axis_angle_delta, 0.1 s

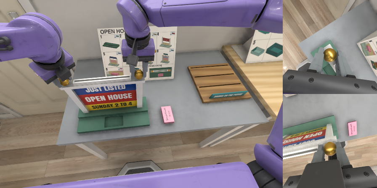R 445 -31 1039, -1 0 -100, -5 -100 0, 32. L 440 237 1040, 27 28 -92, 73 -68 0, 32. Base. Head -6 56. Camera 120 -7 1383, 56 -6 -83, -10 -99 0

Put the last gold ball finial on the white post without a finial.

right position: 0.1 0.0 -0.2; rotation: 0.00 -0.02 -1.00 11.0; gripper: 0.0
left position: 0.0 0.0 -0.2; rotation: 0.08 1.00 0.01 0.3; gripper: 4.6
base: 0.0 0.0 0.0
